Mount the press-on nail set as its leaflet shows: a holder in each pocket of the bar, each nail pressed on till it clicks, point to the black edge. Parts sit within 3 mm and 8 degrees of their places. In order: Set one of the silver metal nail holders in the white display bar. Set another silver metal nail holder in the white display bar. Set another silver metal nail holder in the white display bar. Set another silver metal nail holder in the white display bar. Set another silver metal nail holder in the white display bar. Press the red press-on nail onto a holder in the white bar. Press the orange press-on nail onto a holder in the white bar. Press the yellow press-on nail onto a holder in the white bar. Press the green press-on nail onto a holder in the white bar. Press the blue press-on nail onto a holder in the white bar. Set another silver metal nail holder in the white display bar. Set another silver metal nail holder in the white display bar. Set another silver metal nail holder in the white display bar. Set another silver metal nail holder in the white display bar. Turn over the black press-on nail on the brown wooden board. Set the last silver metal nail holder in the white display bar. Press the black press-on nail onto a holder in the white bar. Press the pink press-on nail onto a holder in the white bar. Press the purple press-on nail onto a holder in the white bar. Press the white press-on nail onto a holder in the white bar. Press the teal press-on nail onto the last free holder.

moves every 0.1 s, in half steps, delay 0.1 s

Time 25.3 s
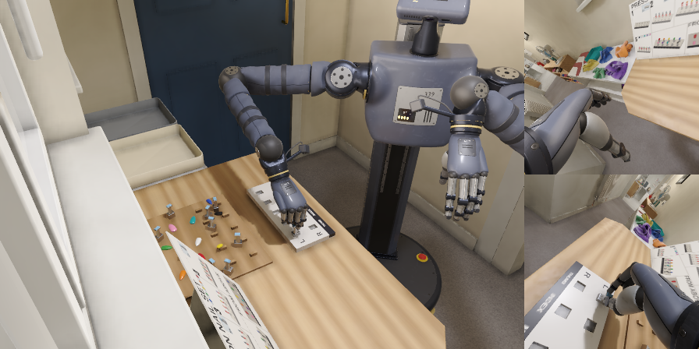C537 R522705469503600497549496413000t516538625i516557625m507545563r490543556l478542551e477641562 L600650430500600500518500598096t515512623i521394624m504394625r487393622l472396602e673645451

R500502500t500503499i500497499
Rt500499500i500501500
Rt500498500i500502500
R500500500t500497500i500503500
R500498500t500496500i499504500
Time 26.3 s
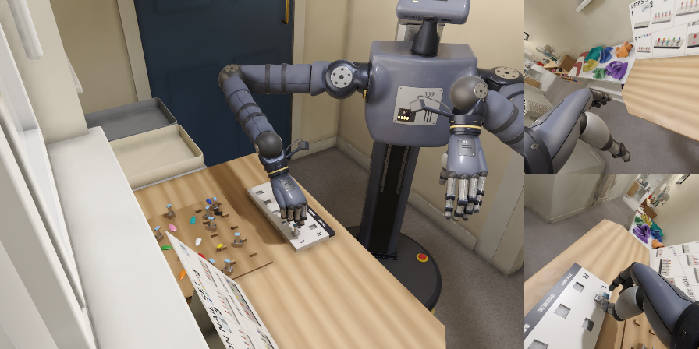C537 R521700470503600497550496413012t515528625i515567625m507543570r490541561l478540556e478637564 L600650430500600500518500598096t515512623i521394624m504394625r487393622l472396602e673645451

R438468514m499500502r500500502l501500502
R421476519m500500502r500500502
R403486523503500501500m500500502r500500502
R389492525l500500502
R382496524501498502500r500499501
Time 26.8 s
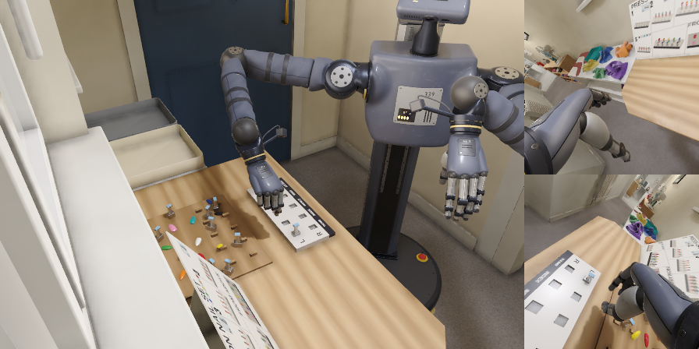C537 R500694475503600498549497413013t515527625i515567625m506543573r490541565l479540558e480626572 L600650430500600500518500598096t515512623i521394624m504394625r487393622l472396602e673645451

R380498524501496502500
R379500527
R377500528502498504500
R379502527
R380504526503498503500
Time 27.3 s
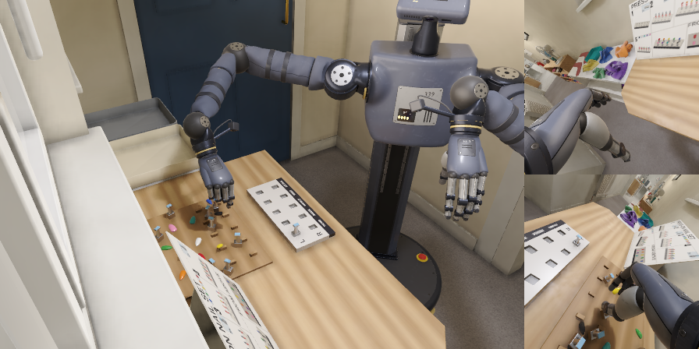C537 R466693483501600498551498414013t515527625i515567625m506543574r490540566l478539560e480628572 L600650430500600500518500598096t515512623i521394624m504394625r487393622l472396602e673645451

R379506527503498503500
R380508526502498504500
R390512524
R409514521
R445522513503500501500
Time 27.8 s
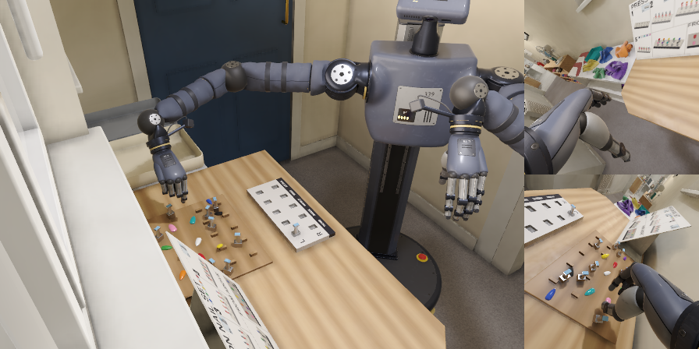C537 R435695490500600499553499415013t515527625i515567625m506543574r490540566l478539560e477642558 L600650430500600500518500598096t515512623i521394624m504394625r487393622l472396602e673645451

R476524506
R494514501
hold
hold
hold
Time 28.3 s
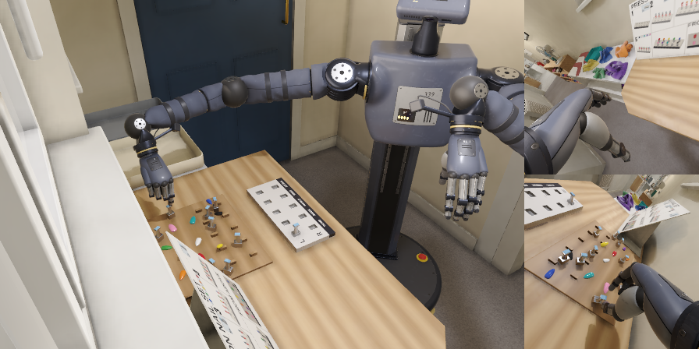C537 R429699492500600500553500415013t515527625i515567625m506543574r490540566l478539560e477646554 L600650430500600500518500598096t515512623i521394624m504394625r487393622l472396602e673645451

hold
R501500502
R498494501500506500500
R498486501500518500500
R500484500500538500500
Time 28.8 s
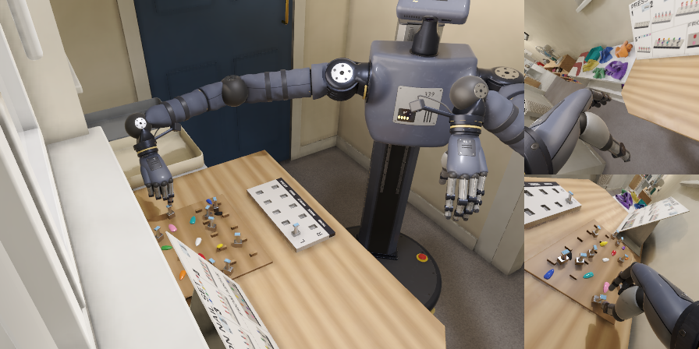C537 R429698492500600500547500412013t515527625i515567625m506543574r490540566l478539560e477644557 L600650430500600500518500598096t515512623i521394624m504394625r487393622l472396602e673645451

R502488499500560500500
R503492501498574501500
R503496501498578501500e512426556
R502498499500576500500 L502500499
R501498497498572501500
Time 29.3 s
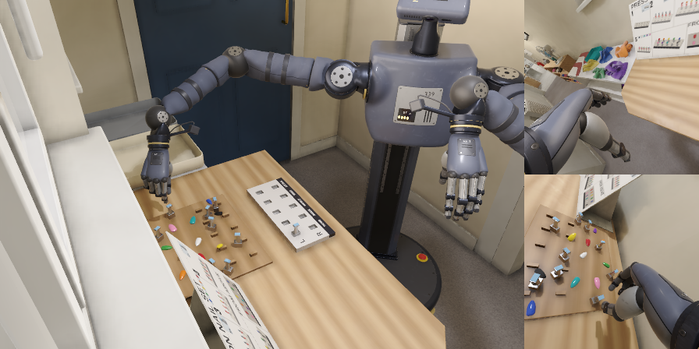C537 R429696492500600501484501401013t515527625i515567625m506543574r490540566l478539560e480626573 L600650430500600500518500598096t515512623i521394624m504394625r487393622l472396602e673645451

R501500502498568501500
R501496502498562501500 L500500500
R500496500500556500500
R501498497499552498500e516422443
R503498497497550499500 L502500499
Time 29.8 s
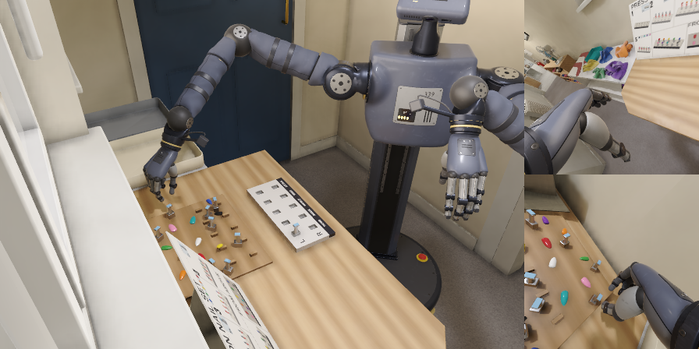C537 R429696492500600501433500426013t515527625i515567625m506543574r490540566l478539560e484607566 L600650430500600500518500598096t515512623i521394624m504394625r487393622l472396602e673645451

R503498497498548501500e529424407
R505502496500550500500e522456427
R503502497499558498500
R498500501499564498500
R498500501500570500500
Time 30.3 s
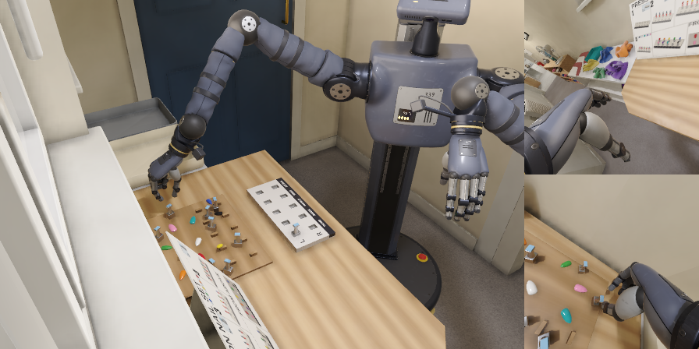C537 R430696491501600500405501468013t515527625i515567625m506543574r490540566l478539560e488595549 L600650430500600500518500598096t515512623i521394624m504394625r487393622l472396602e673645451

R499500503501574502500 L498500501
R501500502500576500500e505508446
R500502500500578500500
R500502500500578500500
R500502500500574500500
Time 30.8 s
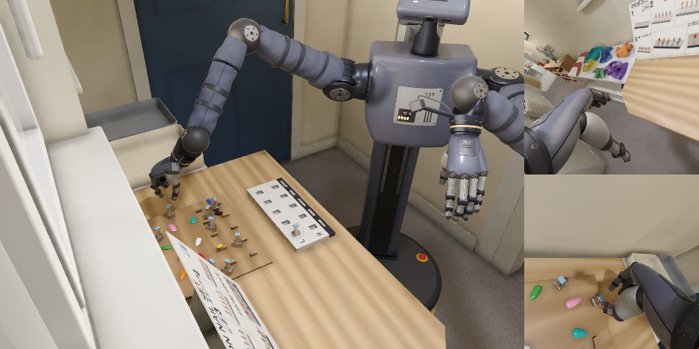C537 R430696491500600500408500540013t515527625i515567625m506543574r490540566l478539560e489599535 L600650430500600500518500598096t515512623i521394624m504394625r487393622l472396602e673645451

R502510499500558500500
R504516498500538500500e503522462
R502512499500520500500
hold
R501500502
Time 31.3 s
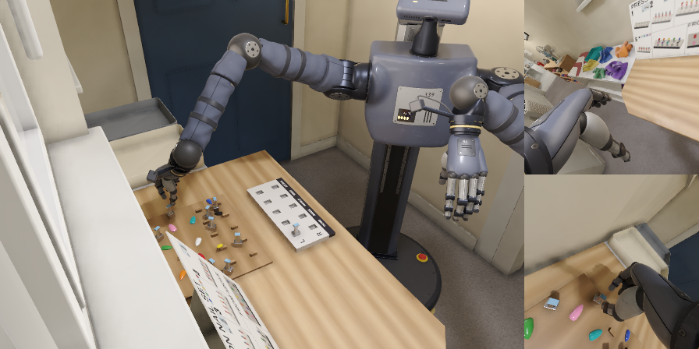C537 R430699491500600500426500567013t515527625i515567625m506543574r490540566l478539560e489604526 L600650430500600500518500598096t515512623i521394624m504394625r487393622l472396602e673645451

hold
hold
hold
R497512499500504500500t500502500i500498500
R496524500500508500500t500506499i501494499m500500499r500500499l500500499
R496528502500506500500t499503500i500497500m500500501r500501500l501500500
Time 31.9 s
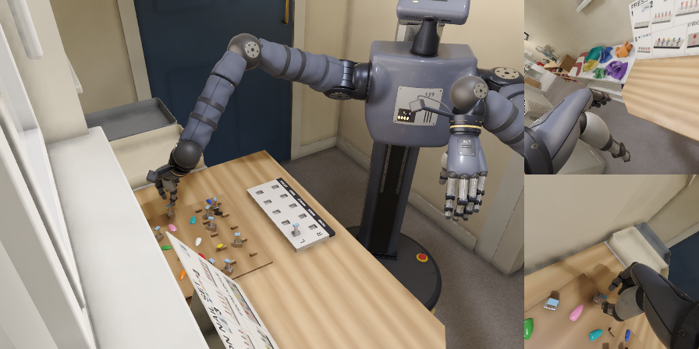C537 R430701491500600500427500568011t515529625i515566625m506543574r490540566l478539560e489606525 L600650430500600500518500598096t515512623i521394624m504394625r487393622l472396602e673645451

R498526501t500503499i500497499m500500501
R498514501t500499500i500501500r500500501
R500504500500500500500
hold
hold
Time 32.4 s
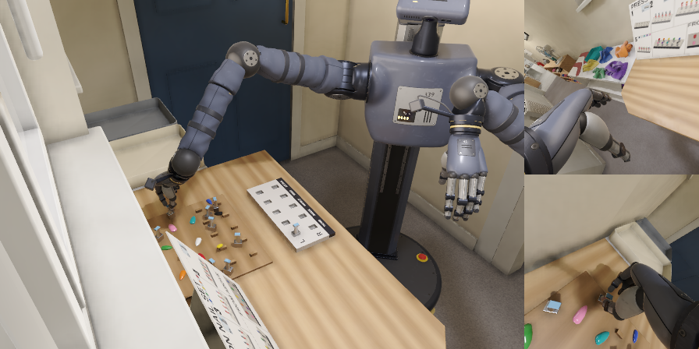C537 R430705491500600500428500570008t515531624i516563625m506543574r490540566l479539560e488609524 L600650430500600500518500598096t515512623i521394624m504394625r487393622l472396602e673645451

Rt500503500i500498500
Rt500504500i500497500
Ri500497500
Rt500503500i500497500
Rt500503500i500497500
Rt500503500i500496500
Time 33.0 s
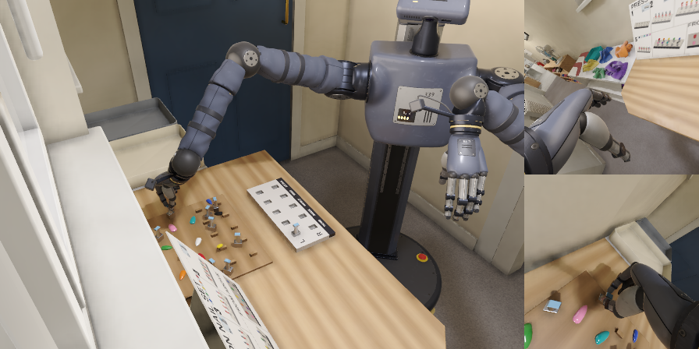C537 R430705491500600500428500570001t515535624i516559625m506543574r490540566l479539560e488608524 L600650430500600500518500598096t515512623i521394624m504394625r487393622l472396602e673645451

Rt499504500i500496500
Rt500502499i500498499r500500499
Rt501507498i501494498m500500498r500500498l500500498
Rt502511496i502490496m500500497r500500497
Rm500500497r500500497l500500497
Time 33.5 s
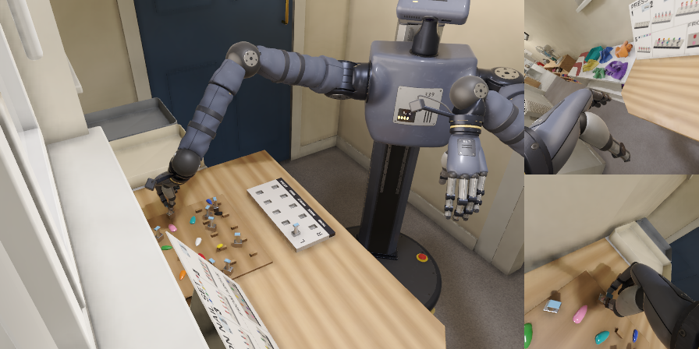C537 R430705491500600500428500570000t515537624i516558625m506544573r490540564l479540558e488608524 L600650430500600500518500598096t515512623i521394624m504394625r487393622l472396602e673645451

Ri502490496m500500497r500500497
Rt501510497m500500497r500500497l501500498
Rm500500497r500500497l501501498
Ri501490497m500500497r500500497l500500498
R500496500m500500497r500500497l500500498
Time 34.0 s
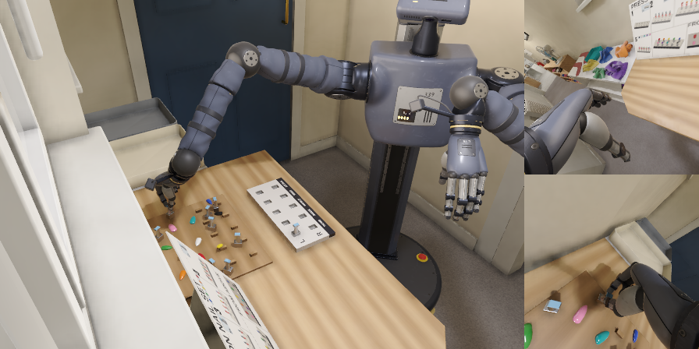C537 R430705491500600500428500570000t515537624i517557625m506544568r491540560l479540554e488608524 L600650430500600500518500598096t515512623i521394624m504394625r487393622l472396602e673645451

R500476500
R503456503m500500497r499501498l500501498
R513446505500496500500
R523446507502490499500
R535454511504474498500m500501498r500502499l500501499e516446532
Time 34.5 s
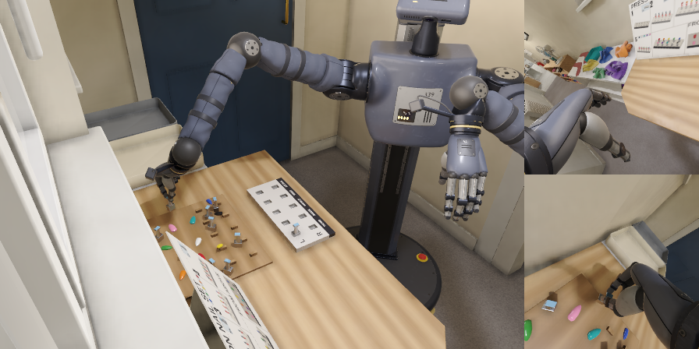C537 R432695492500600500426500567000t515537624i516557625m507544564r490541557l478541552e490601529 L600650430500600500518500598096t515512623i521394624m504394625r487393622l472396602e673645451

R546464515505458498500e520440541
R548474516507448497500e519448548
R544482516508442494500e515458550
R541490515508440494500
R542492512506440493500
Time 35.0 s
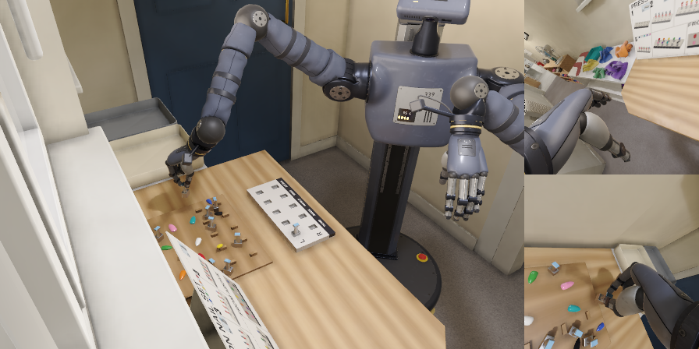C537 R444688496502600507403500524000t515537624i516557625m507545563r490542556l478542551e495587542 L600650430500600500518500598096t515512623i521394624m504394625r487393622l472396602e673645451

R542494512505442491500e504484564
R542494512507442490500e498496571
R541496513507440490500
R540498511505440491500
R540498511504442489500 L502500499
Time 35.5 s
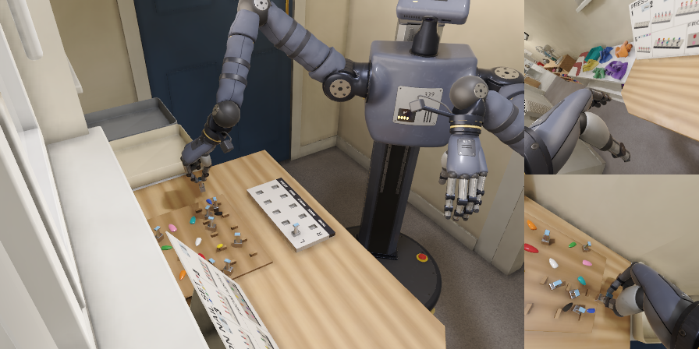C537 R456687499504599514406509467000t515537624i516557625m507545563r490542556l478542551e496584559 L600650430500600500518500598096t515512623i521394624m504394625r487393622l472396602e673645451

R541500513505442487500
R541500515505442487500e512492538 L500500500
R542500516505442487500
R541498515504442485500
R541500513504442483500
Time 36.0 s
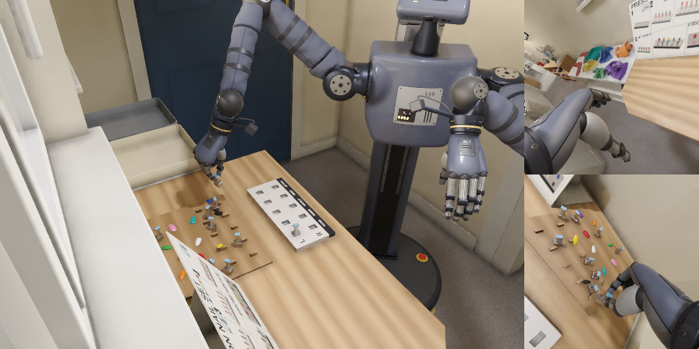C537 R468687503506597522439521424000t515537624i516557625m507545563r490542556l478542551e498585572 L600650430500600500518500598096t515512623i521394624m504394625r487393622l472396602e673645451

R541502515504440483500
R543504514505440482500
R543504514505442482500
R542504512505442481500 L502500499
R541506513502442479500
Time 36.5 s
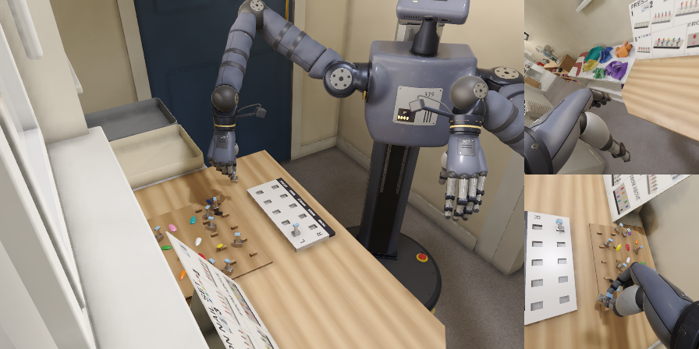C537 R479687507509595529492530405000t515537624i516557625m507545563r490542556l478542551e493600585 L600650430500600500518500598096t515512623i521394624m504394625r487393622l472396602e673645451

R541510515502442479500
R547516517504444479500
R552522519504448479500
R549532518502460484500
R541540515500476491500
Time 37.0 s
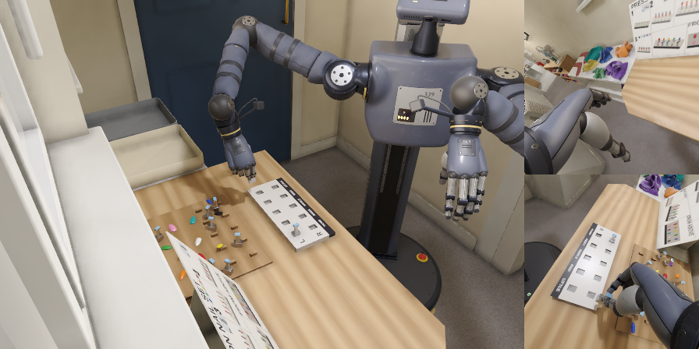C537 R492693512510593535543528414000t515537624i516557625m507545563r490542556l478542551e488611585 L600650430500600500518500598096t515512623i521394624m504394625r487393622l472396602e673645451

R524544509500490496500
R511542504
R503526501
R500508500
hold
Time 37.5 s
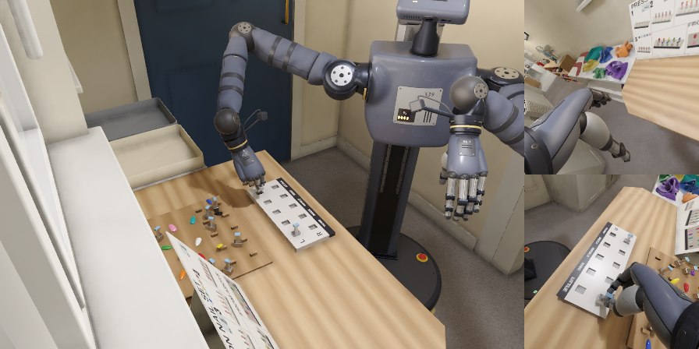C537 R495701513511593536547527416000t515537624i516557625m507545563r490542556l478542551e486614583 L600650430500600500518500598096t515512623i521394624m504394625r487393622l472396602e673645451

hold
R497504499499502498500
R495510498498504496500
R497510497499504498500
R497506499
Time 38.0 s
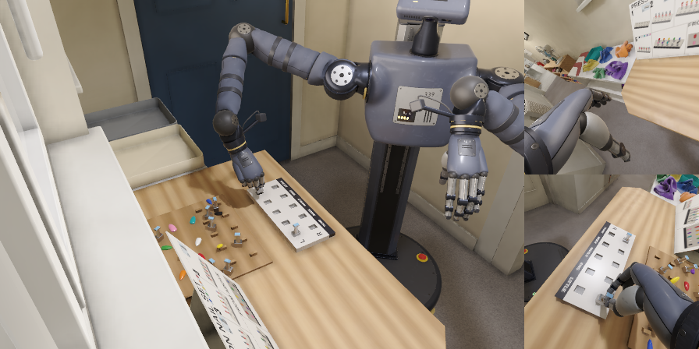C537 R495703512513593535546525415000t515537624i516557625m507545563r490542556l478542551e486615583 L600650430500600500518500598096t515512623i521394624m504394625r487393622l472396602e673645451

R495504498
R494502496
R497500497494500501500
R503498501486500502500
R507498512472500506500
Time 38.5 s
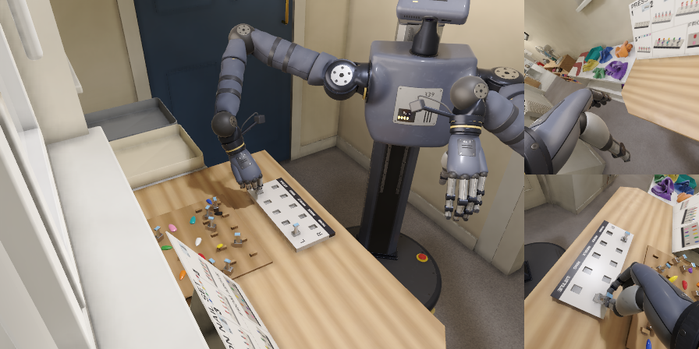C537 R494703512512595530546522414000t515537624i516557625m507545563r490542556l478542551e486614584 L600650430500600500518500598096t515512623i521394624m504394625r487393622l472396602e673645451

R508498523460500509500
R507500525458500508500
R506504524461500506500
R505508515475500502500
R501508508489500500500
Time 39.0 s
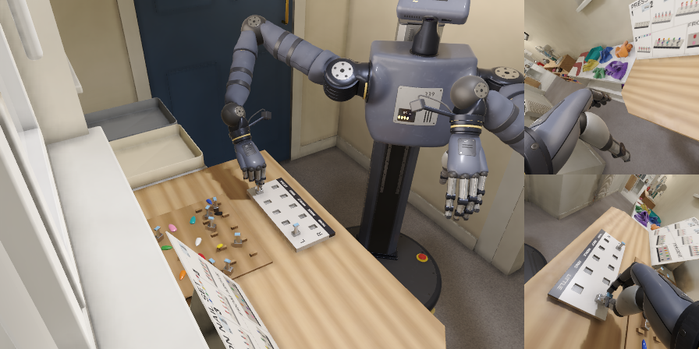C537 R496704516506600497545495411000t515537624i516557625m507545563r490542556l478542551e496614601 L600650430500600500518500598096t515512623i521394624m504394625r487393622l472396602e673645451

hold
hold
hold
hold
hold
hold
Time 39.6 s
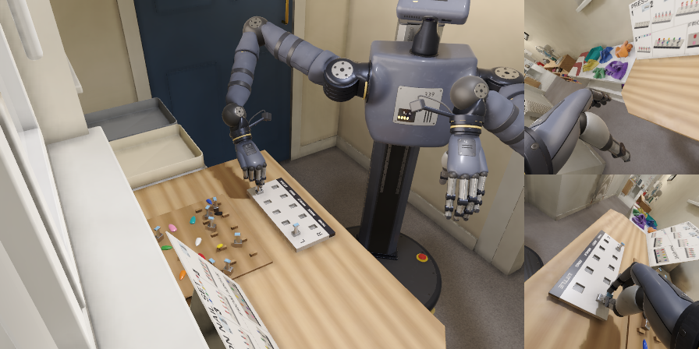C537 R496705516506600496545494411000t515537624i516557625m507545563r490542556l478542551e496615602 L600650430500600500518500598096t515512623i521394624m504394625r487393622l472396602e673645451

R501500502
hold
hold
R500500500
hold
Rt501508498i501492498
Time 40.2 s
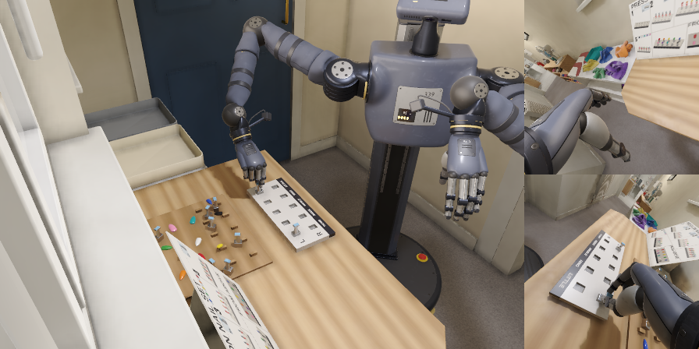C537 R496705517506600496545494411000t515537624i516557625m507545563r490542556l478542551e496615602 L600650430500600500518500598096t515512623i521394624m504394625r487393622l472396602e673645451

R500500500t500503499i500497499
Rt500499500i500501500
Rt500498500i500502500
Rt500497500i500503500
R500498500t500496500i499504500
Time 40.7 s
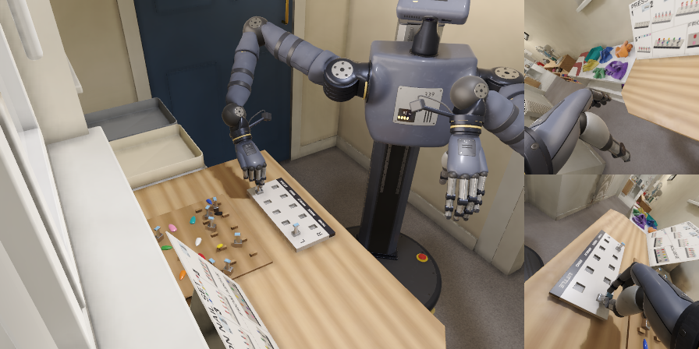C537 R496705517506600496545494411002t515535624i516560626m507545563r490542556l478542551e496615602 L600650430500600500518500598096t515512623i521394624m504394625r487393622l472396602e673645451

R500494500t500493500i499506500m500499505r500500503l501498502
R500482500m500499504r500499504l500499503
R501470497t500496500m500499507r500498507l500498506e509482505
R498464486500502500500m500500504
R493464470500504500500m500501504r500499505l500500503
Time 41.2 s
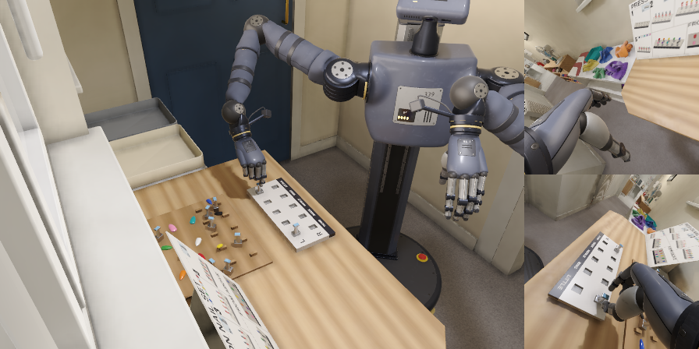C537 R495700516505600496545494411012t515528624i515566626m507543569r490540562l478539556e497612602 L600650430500600500518500598096t515512623i521394624m504394625r487393622l472396602e673645451

R488470453501508502500m500500502r500500502l501500502
R483476442501512502500m499500502r500500502
R482484429503516501500m499500502
R480488415503520503500m500500502l500500501
R477492399503524503500m500500502e462490414
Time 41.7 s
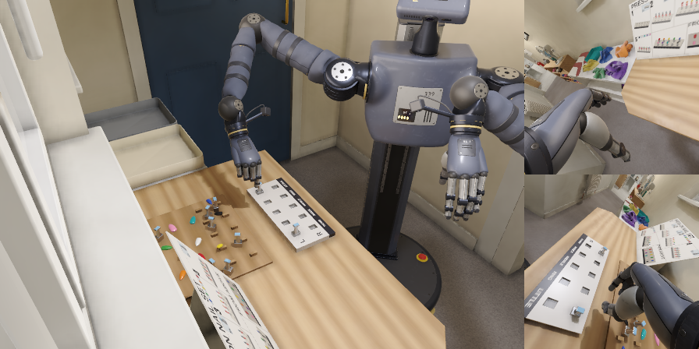C537 R491694501504600498535496406012t515528624i515566626m506544573r490540566l479539559e490610590 L600650430500600500518500598096t515512623i521394624m504394625r487393622l472396602e673645451

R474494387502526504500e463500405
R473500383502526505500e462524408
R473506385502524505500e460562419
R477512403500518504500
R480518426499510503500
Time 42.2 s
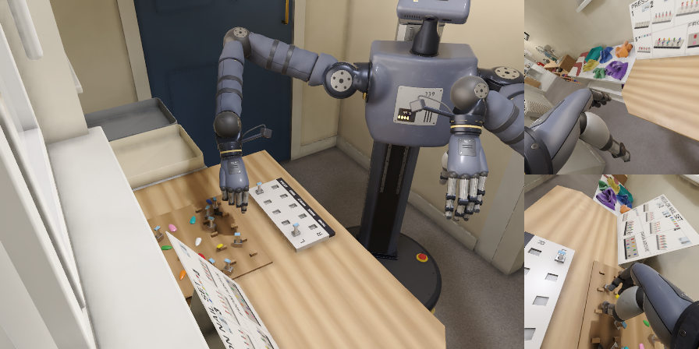C537 R484694470501600501513501401012t515528624i515566626m506544574r490540566l479539560e479623567 L600650430500600500518500598096t515512623i521394624m504394625r487393622l472396602e673645451

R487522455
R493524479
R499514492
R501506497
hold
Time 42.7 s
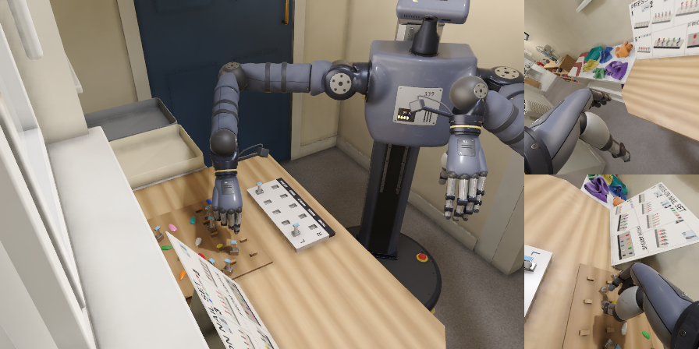C537 R481699462500600500510500401012t515528624i515566626m506544574r490540566l479539560e478639564 L600650430500600500518500598096t515512623i521394624m504394625r487393622l472396602e673645451

hold
R499486503
R496472506500502500500
R487472515500510500500
R476480524500520500500
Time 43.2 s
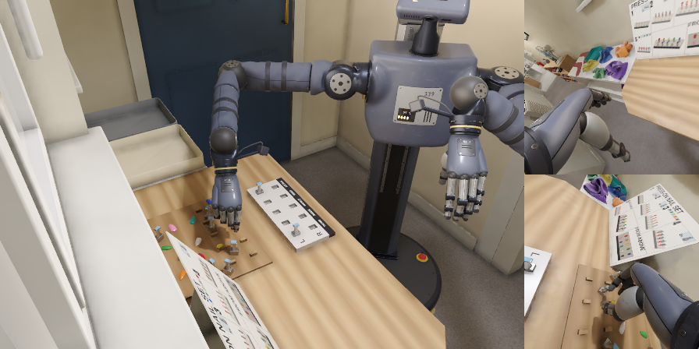C537 R480695462500600500509500400012t515528624i515566626m506544574r490540566l479539560e478632565 L600650430500600500518500598096t515512623i521394624m504394625r487393622l472396602e673645451

R461488535500538500500
R449494544500554500500
R448498547500558500500
R453502542500554500500
R462510534500536500500
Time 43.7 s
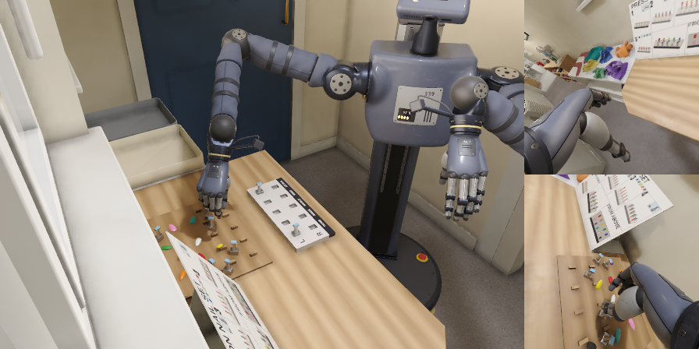C537 R469693473500600500467500406012t515528624i515566626m506544574r490540566l479539560e483609568 L600650430500600500518500598096t515512623i521394624m504394625r487393622l472396602e673645451

R472516525500518500500
R481524517500508500500
R491528508
R497520503
hold
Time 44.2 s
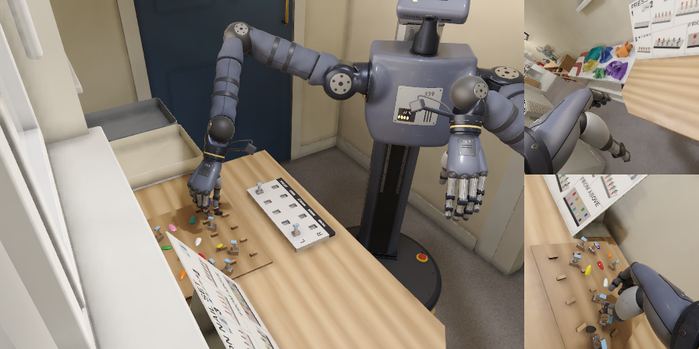C537 R463699479500600500455500411012t515528624i515566626m506544574r490540566l479539560e483610569 L600650430500600500518500598096t515512623i521394624m504394625r487393622l472396602e673645451

hold
hold
hold
R498510495500480500500t500503500i500497500
R495522489500464500500t500504499i500495499r500500499
R494526492500474500500t500501500i500498500
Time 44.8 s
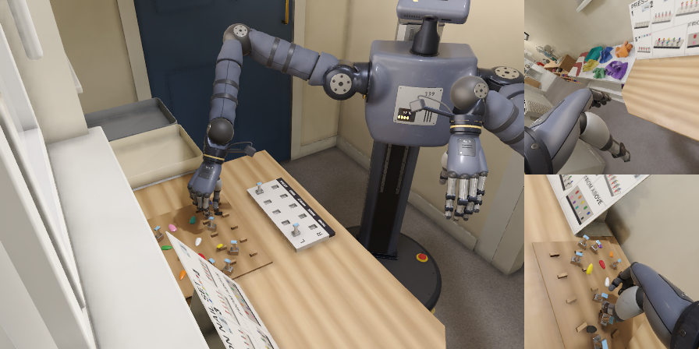C537 R463701478500600500464500407010t515529624i515565626m506544574r490540566l479539560e482612568 L600650430500600500518500598096t515512623i521394624m504394625r487393622l472396602e673645451

R498526495500490500500t501504499i501495499m500500499l500500499
R499518498t500499500i500499500m500500501l501500500
Ri500501500m500500501r500500501
R501500502t499499501
Rt500500501
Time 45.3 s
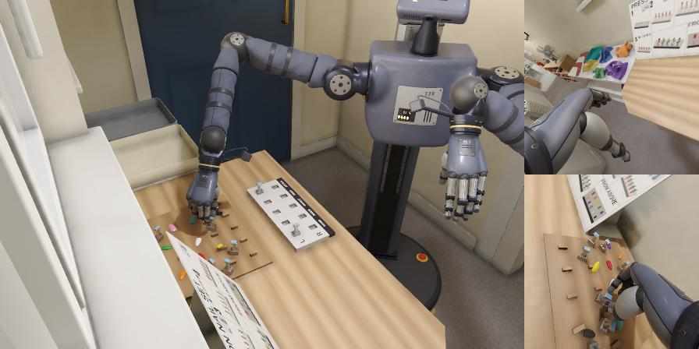C537 R462705477500600500471500404008t515530624i516562625m506544575r490540566l479539560e481616567 L600650430500600500518500598096t515512623i521394624m504394625r487393622l472396602e673645451

Rt500502500i500498500m500500499
Rt500505500i500496500
Rt500505500i500496500
Rt500504500i500496500
Rt500505500i500496500
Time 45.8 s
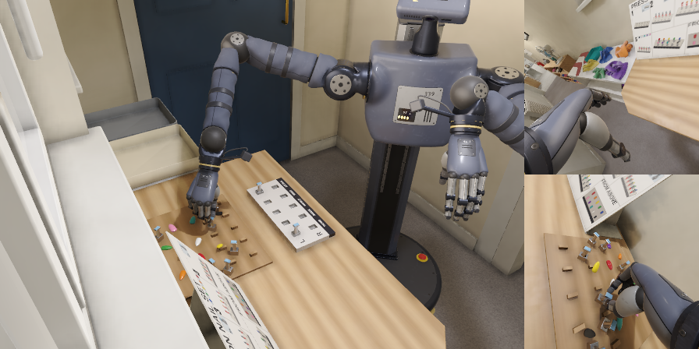C537 R462705477500600500471500404001t515535624i516559625m506544574r490540566l479539560e481616567 L600650430500600500518500598096t515512623i521394624m504394625r487393622l472396602e673645451

Rt500503500i501495500
Rt500503499i500497499r500500499
Rt501508497i501493497m500500498r500500498l500500498
Rt501512496i502490496m500500497r500500497
Rm500500497r500500497l500500497
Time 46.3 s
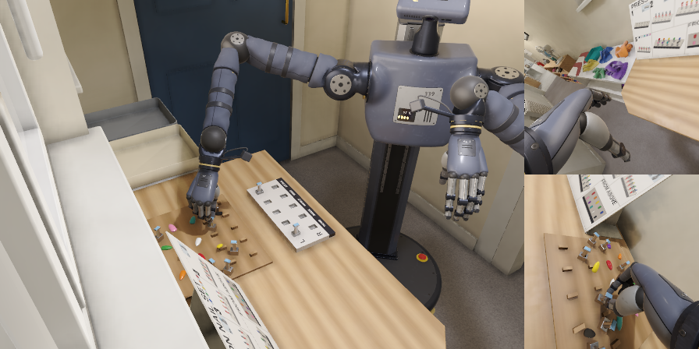C537 R462705477500600500471500404000t515537624i516557625m506544572r490540564l479539558e481616567 L600650430500600500518500598096t515512623i521394624m504394625r487393622l472396602e673645451

Rt501511496i502489496m500500497r500500497
Rm500500497r500500497l501500498
Rm500500497r500500497l501501498
R500498500
R503482501m500500497r500500497l500500498
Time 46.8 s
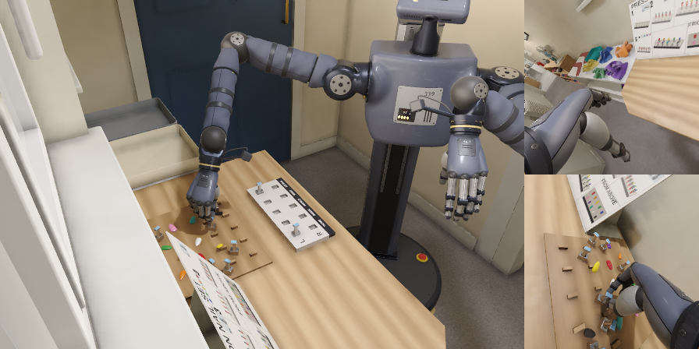C537 R462705477500600500471500404000t515537624i516557625m506544568r491540560l479540555e481616567 L600650430500600500518500598096t515512623i521394624m504394625r487393622l472396602e673645451

R507466501
R522460501502494499500t502511497m500500497r500501498l500500498
R539464498504488498500
R556472497509478496500m500501498r499501499l500501499
R574480498516466493500
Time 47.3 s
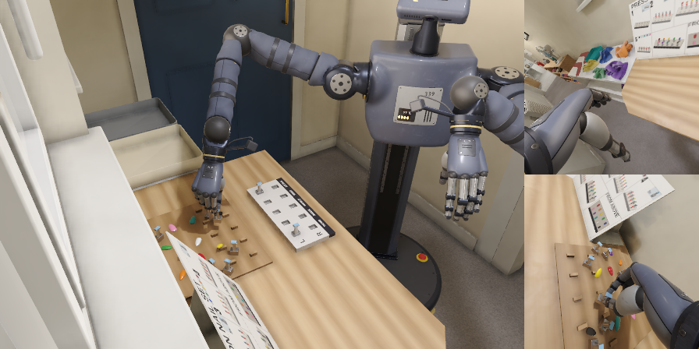C537 R470696477501600504480504402000t515537624i516557625m506544564r490541557l479540552e483611569 L600650430500600500518500598096t515512623i521394624m504394625r487393622l472396602e673645451

R582488497519460489500m500501499r499501499l500501499
R582494497520458487500e485546485
R582498499520456485500
R582500499519456483500r500502499l500501499
R577502501517462484500
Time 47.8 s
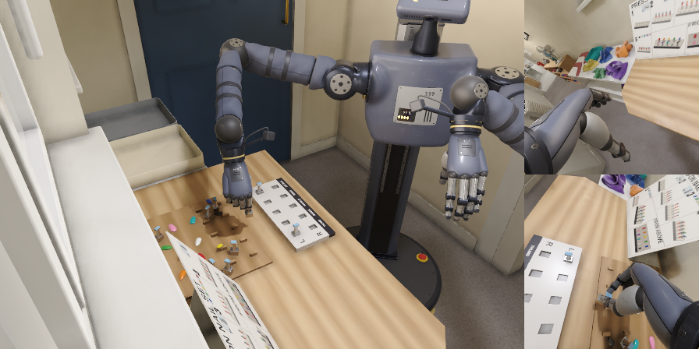C537 R493694477507597524522522405000t515537624i516557625m506545563r490542556l478542551e478627565 L600650430500600500518500598096t515512623i521394624m504394625r487393622l472396602e673645451

R567504503515468485500e497662473
R567508503511472486500e508636464
R572512501509478490500
R566520502506486493500
R544524500503494497500
